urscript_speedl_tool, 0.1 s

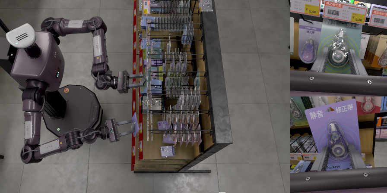R -50 1274 336, 94 18 28, 26 11 -96, 40. L 0 1202 561, 97 -22 0, -2 -7 -100, 41. Base. Camera 2490, 2 93 37, 100 -2 0

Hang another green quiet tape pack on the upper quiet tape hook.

speedl(in_tool([0.000, 0.000, 0.000, 0.00, 0.00, 0.00]), a=5) # right
rq_move(178) # right
speedl(in_tool([-0.025, 0.006, 0.038, 0.00, 0.00, 0.00]), a=5) # left
rq_move(178) # left
set_base([0.000, 0.000, 0.00])
